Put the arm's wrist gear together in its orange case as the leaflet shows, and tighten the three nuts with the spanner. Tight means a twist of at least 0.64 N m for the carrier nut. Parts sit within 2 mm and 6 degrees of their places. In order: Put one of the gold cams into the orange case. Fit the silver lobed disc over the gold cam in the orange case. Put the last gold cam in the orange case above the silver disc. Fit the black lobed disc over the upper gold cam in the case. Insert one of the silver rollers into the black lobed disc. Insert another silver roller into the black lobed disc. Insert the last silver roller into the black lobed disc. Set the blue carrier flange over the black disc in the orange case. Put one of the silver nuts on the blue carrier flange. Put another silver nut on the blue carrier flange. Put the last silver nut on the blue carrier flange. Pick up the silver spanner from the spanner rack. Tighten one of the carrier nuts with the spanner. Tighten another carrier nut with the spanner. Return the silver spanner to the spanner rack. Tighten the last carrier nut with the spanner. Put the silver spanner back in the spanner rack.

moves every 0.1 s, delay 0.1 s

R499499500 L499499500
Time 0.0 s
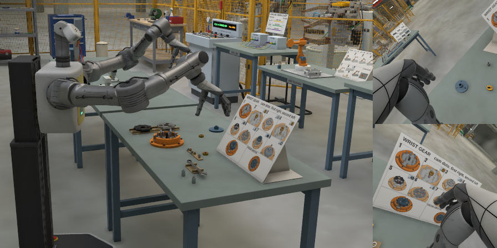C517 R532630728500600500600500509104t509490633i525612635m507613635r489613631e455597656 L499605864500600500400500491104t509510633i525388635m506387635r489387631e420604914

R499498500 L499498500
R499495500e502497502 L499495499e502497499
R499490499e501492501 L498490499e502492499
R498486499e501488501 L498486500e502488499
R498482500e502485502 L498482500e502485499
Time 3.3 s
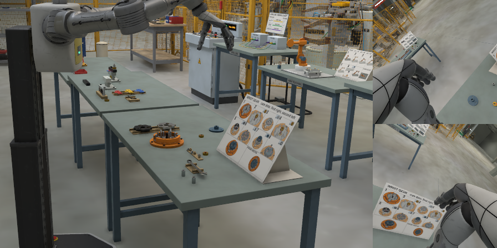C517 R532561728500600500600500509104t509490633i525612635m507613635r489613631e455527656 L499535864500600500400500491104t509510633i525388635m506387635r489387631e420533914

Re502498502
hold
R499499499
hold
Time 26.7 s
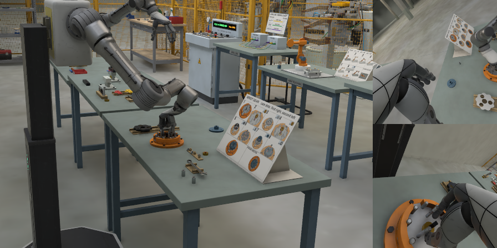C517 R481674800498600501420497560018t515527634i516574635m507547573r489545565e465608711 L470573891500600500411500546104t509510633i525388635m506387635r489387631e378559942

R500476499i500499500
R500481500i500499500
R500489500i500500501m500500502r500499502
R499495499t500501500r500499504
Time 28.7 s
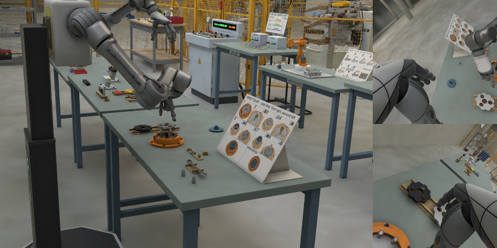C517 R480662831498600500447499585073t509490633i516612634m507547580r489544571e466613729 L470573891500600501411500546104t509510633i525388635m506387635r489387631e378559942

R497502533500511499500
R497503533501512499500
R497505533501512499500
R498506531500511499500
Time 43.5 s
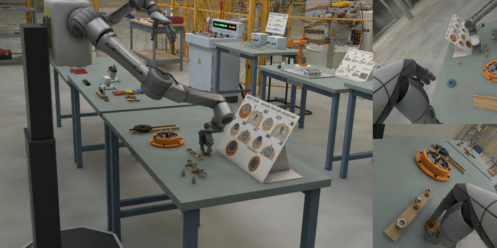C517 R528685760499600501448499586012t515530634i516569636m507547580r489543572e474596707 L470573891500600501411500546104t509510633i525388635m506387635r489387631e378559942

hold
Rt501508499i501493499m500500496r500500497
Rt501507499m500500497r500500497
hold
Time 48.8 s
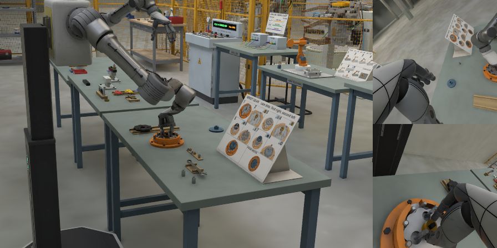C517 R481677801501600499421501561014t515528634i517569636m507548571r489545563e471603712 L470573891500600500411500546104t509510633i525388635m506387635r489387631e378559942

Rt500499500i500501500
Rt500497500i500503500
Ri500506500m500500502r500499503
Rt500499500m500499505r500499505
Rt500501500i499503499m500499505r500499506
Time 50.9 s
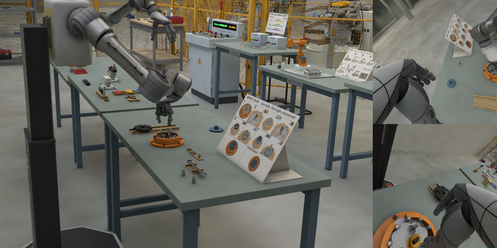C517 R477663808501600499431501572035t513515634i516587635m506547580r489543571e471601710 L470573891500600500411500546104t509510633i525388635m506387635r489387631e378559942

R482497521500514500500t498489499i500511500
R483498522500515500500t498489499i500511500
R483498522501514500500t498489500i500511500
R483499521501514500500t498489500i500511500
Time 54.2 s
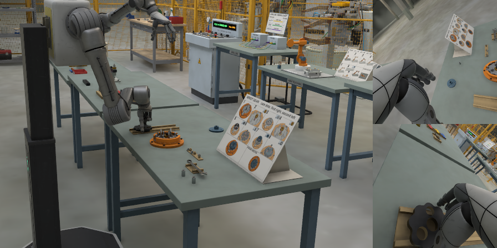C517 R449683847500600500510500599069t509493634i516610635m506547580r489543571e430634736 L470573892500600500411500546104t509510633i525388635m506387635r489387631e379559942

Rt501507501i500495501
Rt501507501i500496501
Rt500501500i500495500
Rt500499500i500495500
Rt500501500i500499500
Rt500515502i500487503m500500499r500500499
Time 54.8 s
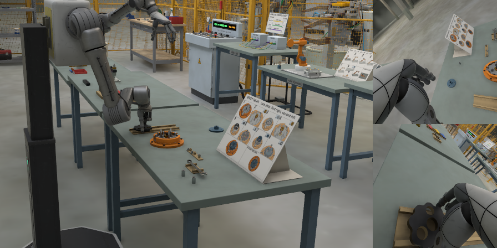C517 R449683847500600500510500599066t509494634i516606635m506547580r489543571e430634736 L470573892500600500411500546104t509510633i525388635m506387635r489387631e379559942

Rt501529502i501473503m501500497r500500497
Rt502539500i502462501
Rt501538500i502463500m500500496r500500497
Rt501537500m500500497r500500497
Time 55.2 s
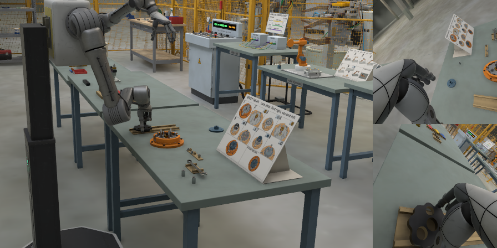C517 R449683847500600500511500599062t510497634i517604636m507547577r489543568e430634736 L470573891500600500411500546104t509510633i525388635m506387635r489387631e379559942

Rt501537500m500500497r500500497
Rt501537500m500500497r500500497
R499498499t501537500m500500497r500501497
R499490499t501537500m500500497r500501497
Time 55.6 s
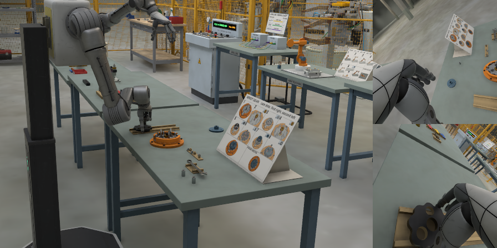C517 R449683847500600500511500599062t510497634i517604636m507547572r489544564e430634736 L470573892500600500411500546104t509510633i525388635m506387635r489387631e379559942

R499481499t501537500m500500497r500501497
R501475498500503500500t502537500m500500497r500501498
R502473496500506500500t502537500m500501498
R507474489500511501500t502537500m500501498r500502499
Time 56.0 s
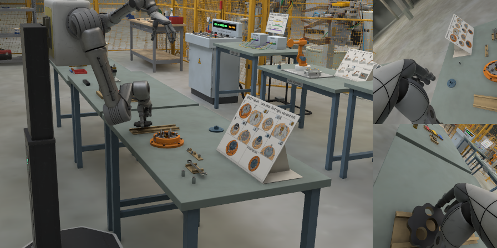C517 R449674846500600500515500599062t510497634i517604636m507547569r489545561e430634736 L470573892500600500411500546104t509510633i525388635m506387635r489387631e379559942

R513477480500517501500t502537500m500502499
R520481470500522501500t502537500
R525484463501526501500t502538500
R529488459501528501500t502538500
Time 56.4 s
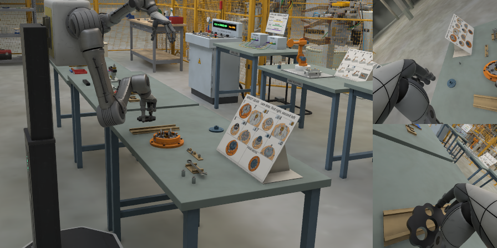C517 R458666835498600501545500589063t510497634i517604636m507549568r489547560e422636730 L470573892500600500411500546104t509510633i525388635m506387635r489387631e379559942

R529491458500529501500t502537500
R529494458500529500500t502537500
R529497458500528500500t502537500
R529500458500528500500t502537500
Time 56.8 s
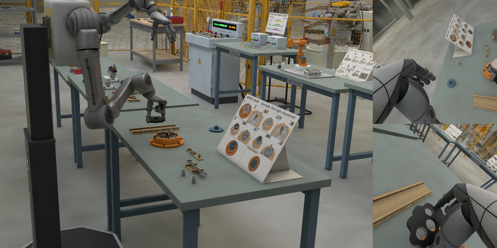C517 R470664817497600504578500563063t510497634i517604636m507549568r489547560e411637725 L470573892500600500411500546104t509510633i525388635m506387635r489387631e379559942

R529502459500527500500t502537500
R523505466500522500500t502537500
R517506474500516499500t502537500
R510509484500509499500t502537500i500464500
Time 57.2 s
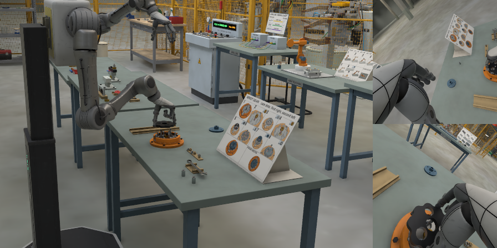C517 R481666803498600505594500534063t510497634i517604636m507549568r489547560e404638725 L470573891500600500411500546104t509510633i525388635m506387635r489387631e379559942

R504511493t502538500
R501514497t503538500e501499496
R499516498t502538500
R499509499t503538500
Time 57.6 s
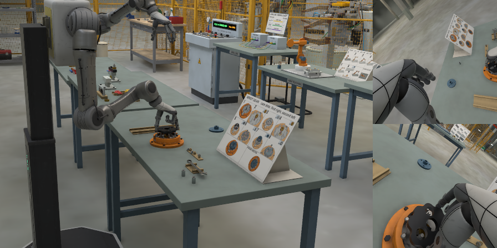C517 R482672801498600505595500532063t510497634i516604636m507549568r489547560e403637724 L470573892500600500411500546104t509510633i525388635m506387635r489387631e379559942

R499502499t503537500
Rt503538499
Rt503538499
Rt502538499
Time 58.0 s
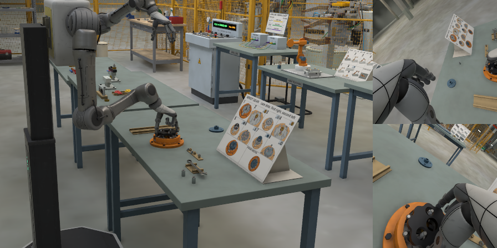C517 R482673801499600505595500532063t510497634i516604636m507549568r489547560e402638724 L470573891500600500411500546104t509510633i525388635m506387635r489387631e379559942

R499498499500499500500t502537499i502464500
R499500499t502537499
R499504499t502537500
R499508498t502537500
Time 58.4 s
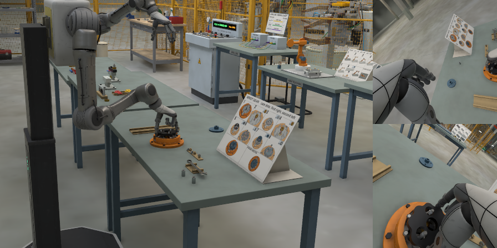C517 R482675801499600505594500533063t510497634i517604636m507549568r489547560e402637723 L470573891500600500411500546104t509510633i525388635m506387635r489387631e379559942

R500509498t502537500
R500508498t502537500
R499504499t502537500
R499500499t502538500
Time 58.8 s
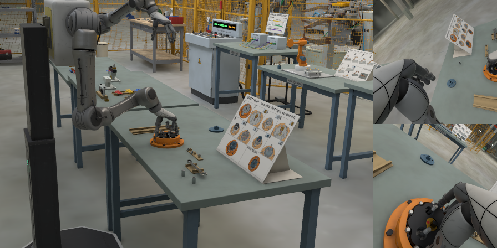C517 R482678801499600505594500533063t510497634i517604636m507549568r489547560e401637723 L470573891500600500411500546104t509510633i525388635m506387635r489387631e379559942

Rt502538499
Rt502538499
R500499499t501528501i500473501
Rt500509501i500491501
Rt500499500i500501500
hold
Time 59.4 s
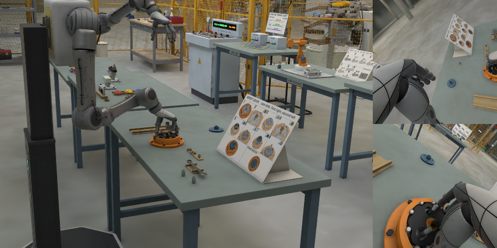C517 R482679801499600505594500533066t509495634i517606636m507549568r489547560e401637723 L470573892500600500411500546104t509510633i525388635m506387635r489387631e379559942

Rt500500501
Rt500500501i500500501
Rt500499500i500501500
Ri500501500
R499499499
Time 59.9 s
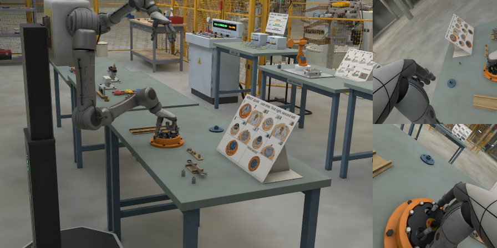C517 R482678801499600505594500533069t509493634i517607636m507549568r489547560e402637723 L470573892500600500411500546104t509510633i525388635m506387635r489387631e379559942

R499494499
R499487499
R500480499i500501500m500499502r500499502
R500477498t500499500i500502500m500498507r500498505
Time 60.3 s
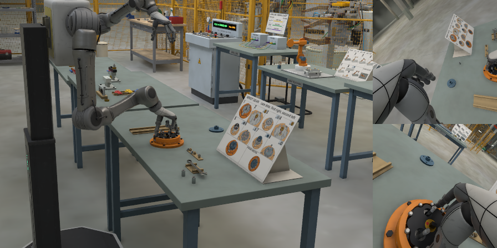C517 R482675801499600505594500533069t509493634i517608636m507549568r489547560e402637724 L470573891500600500411500546104t509510633i525388635m506387635r489387631e379559942

R499478498i500503499m500498508r500499506
R499482499t500499500m500499508r500499506
R499490499t500499500m500500505r500499505
Rm500500504r500498504
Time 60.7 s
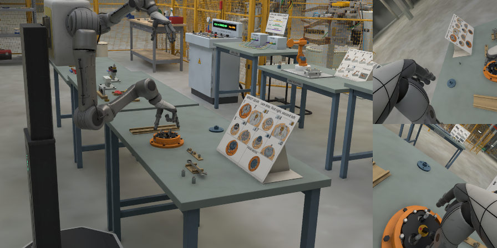C517 R482666801499600505594499533070t509492634i517610635m507547577r489545567e403638724 L470573891500600500411500546104t509510633i525388635m506387635r489387631e379559942

R500499499r500499503
Ri499500500
hold
R499500499
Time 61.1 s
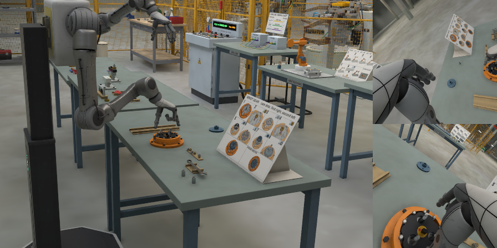C517 R482666801499600505594500533071t509491633i516611635m507547580r489544571e404638725 L470573892500600500411500546104t509510633i525388635m506387635r489387631e379559942

hold
R499500499
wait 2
R502497499t500502500i500498500
R505495499t501506500i500495500
R511493500t501509500i500492500e517499501
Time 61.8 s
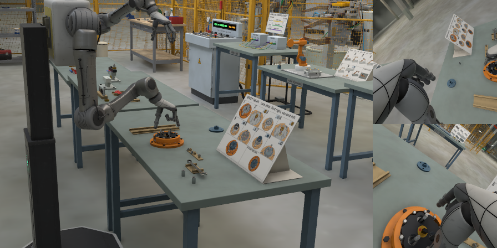C517 R483665801499600505594500533067t509494634i516607635m507547580r489544571e405638725 L470573892500600500411500546104t509510633i525388635m506387635r489387631e379559942

R518493500500499500500t501510500i500491500e523499502
R526494500t501510500i500490500e526498505
R532494501500499499500t502510500i500490500
R536495502499499499500t502511500i500489500
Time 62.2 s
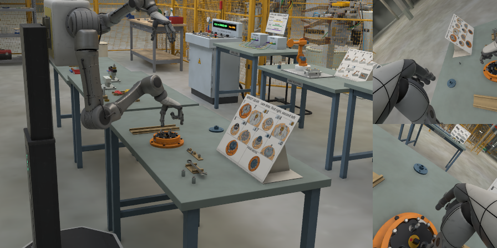C517 R492663801498600505594500534051t511505634i516597635m507547580r489544571e415637726 L470573891500600500411500546104t509510633i525388635m506387635r489387631e379559942

R538496502t502511500i500489500
R538497502500499499500t502511500i500489500
R538498502t501510500i500489500
R538499502499499499500t501508500i500489500
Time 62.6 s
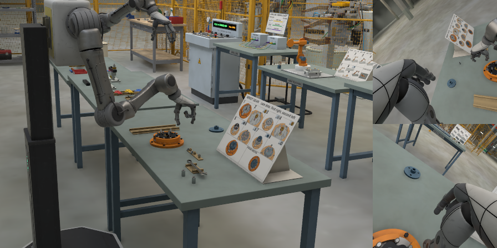C517 R508662803499600504594500535031t513518634i516583635m507547580r489544571e429634730 L470573892500600500411500546104t509510633i525388635m506387635r489387631e378559942

R539499501t501507500i500496500
R539500501t501507500i500496500
R538501502500500498500t499499500i500497500
R538502502500499498500t500509498i502485497m500500498r500500498e529487508
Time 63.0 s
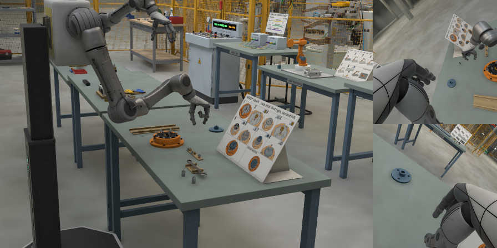C517 R526663804499600502593500536018t515527634i516576635m507547580r489544571e441629734 L470573891500600500411500546104t509510633i525388635m506387635r489387631e378559942

R538503501t500500501i500499500m500501500r500500501e530485508
R537505501500499499500t500503500i500498500r500500501
R536506501499499498500t501513497i501490497m500500499r500500499
R533508501t500501500i500501500m500500501r499500500
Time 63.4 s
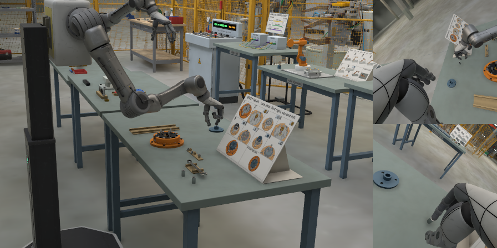C517 R542665805500600502593499538014t515529634i517571635m507547580r489544571e453623738 L470573891500600501411500546104t509510633i525388635m506387635r489387631e378559942

R528509501t499497501i499504501r500500501
R519509501r500500501
R511509500t499496501i499504501
R504509499t500499500
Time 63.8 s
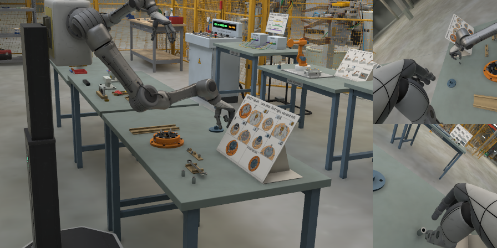C517 R553669806501600501593499538014t515529634i516571635m507547580r489544572e459619743 L470573891500600500411500546104t509510633i525388635m506387635r489387631e378558942

R501507499
R499504499
hold
hold
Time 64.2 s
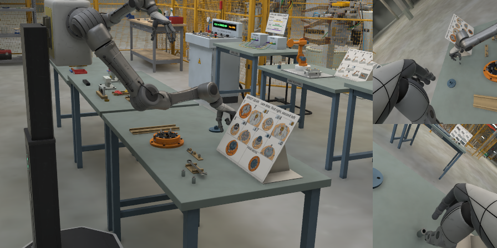C517 R554672806501600501593498538015t515529634i516572635m507547580r489544571e459619743 L470573891500600500411500546104t509510633i525388635m506387635r489387631e378558942

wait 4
R499498499
hold
hold
hold
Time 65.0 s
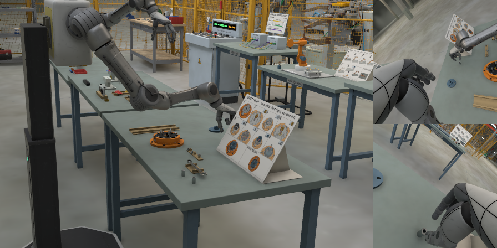C517 R554672806502600501593498538015t515529634i516572635m507547580r489544571e459619743 L470573891500600500411500546104t509510633i525388635m506387635r489387631e378559942

R500506498
R500513497
R500517498
R500518499
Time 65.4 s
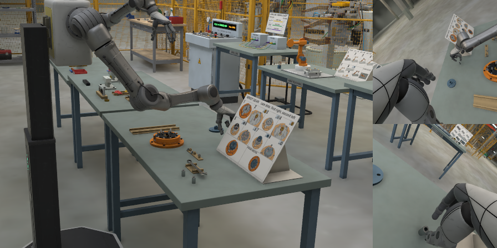C517 R555677806501600501593498538015t515529634i516572635m507547580r489544571e459619744 L470573891500600500411500546104t509510633i525388635m506387635r489387631e378559942

R499516499
R499512499
R499505499
hold
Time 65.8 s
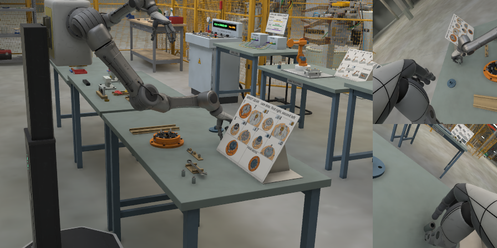C517 R555682806501600501593498538015t515529634i516572635m507547580r489544571e458620746 L470573891500600500411500546104t509510633i525388635m506387635r489387631e378559942

R499499499
hold
R499499499t500502500i500499500
Rt501506500i500495500
hold
Rt501505500i500495500
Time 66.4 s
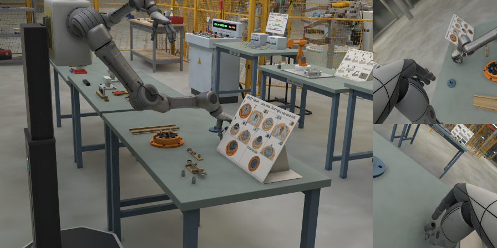C517 R555682806502600501593498538009t516533634i516569635m507547580r489544571e458620746 L470573891500600500411500546104t509510633i525388635m506387635r489387631e378559942

Rt501504500i501495500
Rt501504500i501495500
Rt501504500i501495500
Rt500501500i500499500
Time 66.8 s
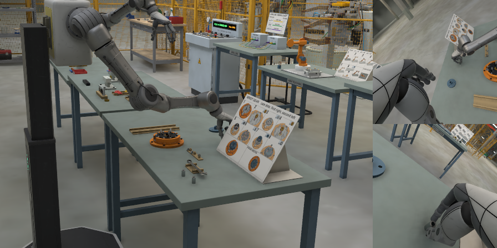C517 R555682806502600501593498538003t516536635i517565636m507547580r489544571e458620746 L470573891500600500411500546104t509510633i525388635m506387635r489387631e378559942

Rt500505498i500495498m500500499r500500499
Rt501507497i501493497m500500496r500500497
Rt501507498
Rt500508498i501493498m500500496r500500497
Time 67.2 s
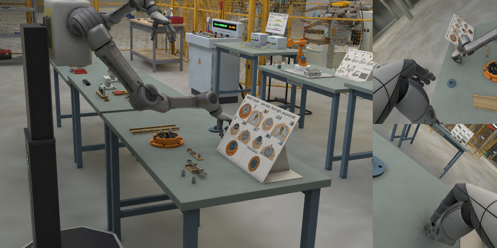C517 R555682806502600501593498538002t516537634i517563635m507548578r489544569e458620746 L470573891500600500411500546104t509510633i525388635m506387635r489387631e378559942

Rt501508498m500500497r500500497
Rt501508498m500500497r500500497
hold
R499497499t500507498m500500497r500501497
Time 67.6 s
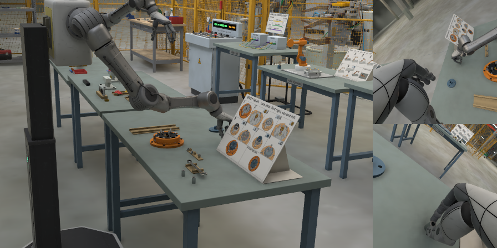C517 R555682806502600501593498538002t516538634i517563635m507548574r489544566e458620746 L470573891500600500411500546104t509510633i525388635m506387635r489387631e378559942

R499490499
R499481498t500507498m500500497r500501498
R497475498t500507498m500500497r500501498
R494472498
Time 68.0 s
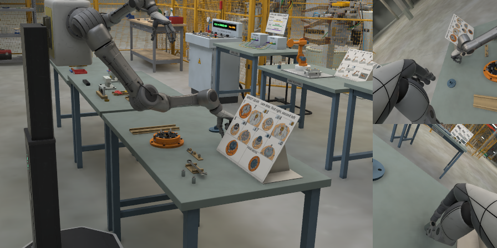C517 R554677806502600501593498538002t516538634i517563635m507548571r489545563e458620744 L470573891500600500411500546104t509510633i525388635m506387635r489387631e378559942

R483472496
R471475494
R460479492e481512480
R453483491
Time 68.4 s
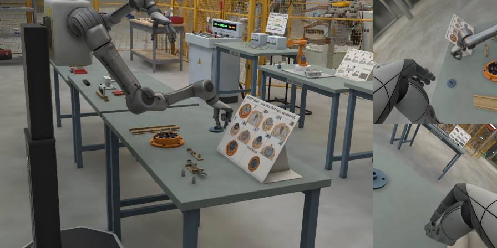C517 R546666804502600501593497538002t516538634i517563635m507548569r489545562e451624736 L470573891500600500411500546104t509510633i525388635m506387635r489387631e378558942

R450488491
R449491491
R449494491
R448496491t500507498
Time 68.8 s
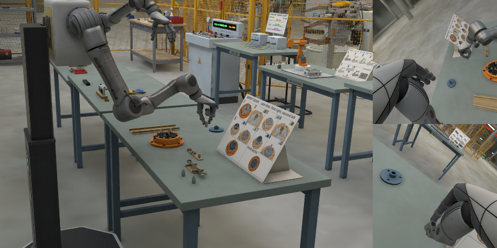C517 R525660800503600501593497538002t516538634i517563635m507548569r489545562e437631728 L470573891500600500411500546104t509510633i525388635m506387635r489387631e378559942

R448498491t500507498
R448499491t500507498
R448502491t500507498e465507486
R450504491t500507498
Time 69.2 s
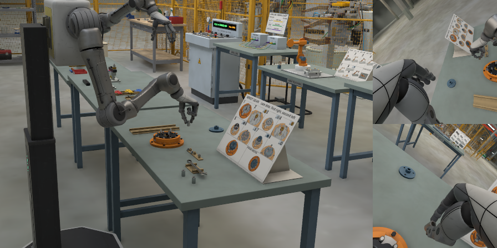C517 R500660796503600501593497538002t516538634i517563635m507548569r489545562e420635722 L470573891500600500411500546104t509510633i525388635m506387635r489387631e378559942

R457506492t500507498
R465508494t500507498
R478510496t500507498
R490509498t500507498
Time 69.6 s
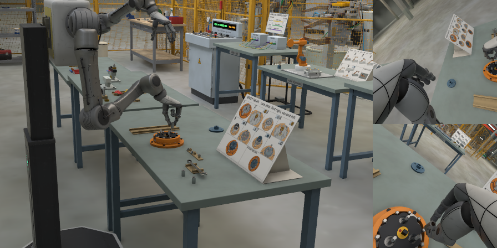C517 R486662794502600501593498538002t516538634i517563635m507548569r489545562e407636718 L470573891500600500411500546104t509510633i525388635m506387635r489387631e379559942

R497506499t499507498
R499502499t499507498
Rt499507498
Rt499507498
